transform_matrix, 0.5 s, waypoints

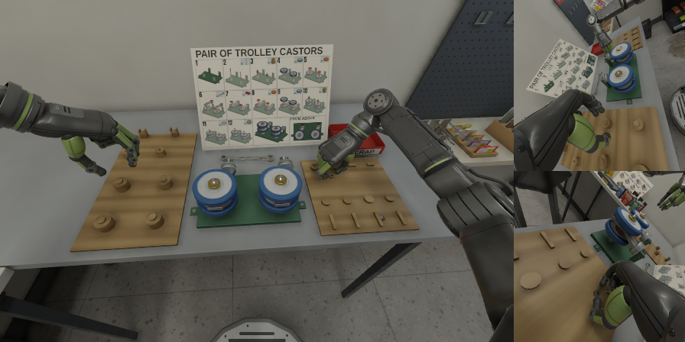R 517 -215 3, 0 0 -100, -42 91 0, 12, tips 18 28 107, 17 66 108, 7 43 74, -10 40 66, -22 39 59. L 398 280 177, 1 0 -100, -56 83 -1, 40, tips 15 -20 124, 24 -74 126, 7 -75 126, -10 -40 66, -22 -39 59. Base. Head 0 48. Camera 101 1 489, 67 0 -75, 0 -100 0
right matrix: -0.906 -0.423 -0.005 0.517 -0.423 0.906 -0.002 -0.215 0.005 0.000 -1.000 0.003; gripper: 0.012; thumb: 0.018 0.028 0.107; index: 0.017 0.066 0.108; middle: 0.007 0.043 0.074; ring: -0.010 0.040 0.066; little: -0.022 0.039 0.059
left matrix: -0.830 -0.558 0.015 0.398 -0.558 0.830 -0.004 0.280 -0.010 -0.012 -1.000 0.177; gripper: 0.040; thumb: 0.015 -0.020 0.124; index: 0.024 -0.074 0.126; middle: 0.007 -0.075 0.126; ring: -0.010 -0.040 0.066; little: -0.022 -0.039 0.059
base: 0.000 0.000 0.000
head: 0.001 0.839

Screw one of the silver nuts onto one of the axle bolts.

right matrix: -0.905 -0.426 -0.005 0.517 -0.426 0.905 -0.002 -0.214 0.005 0.000 -1.000 -0.006; gripper: 0.005; thumb: 0.018 0.033 0.107; index: 0.018 0.061 0.108; middle: 0.007 0.044 0.073; little: -0.021 0.039 0.059
left matrix: -0.830 -0.558 0.015 0.397 -0.558 0.830 -0.004 0.280 -0.010 -0.012 -1.000 0.177; middle: 0.007 -0.074 0.125; ring: -0.010 -0.040 0.065; little: -0.022 -0.039 0.060
head: 0.004 0.837
